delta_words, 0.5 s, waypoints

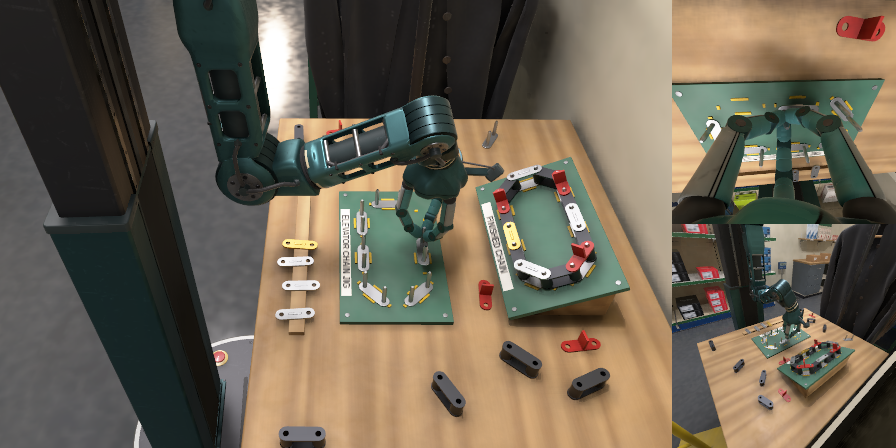R 152 699 690, -4 100 -9, -50 -10 -86, 0, tips 0 -6 151, 8 4 152, -9 5 151. Base. Camera 752, 0 70 71, 100 -1 0

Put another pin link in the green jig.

R down 7 near 1 tipaway 0 open 9t500513492i477490485m523489484 B500500500
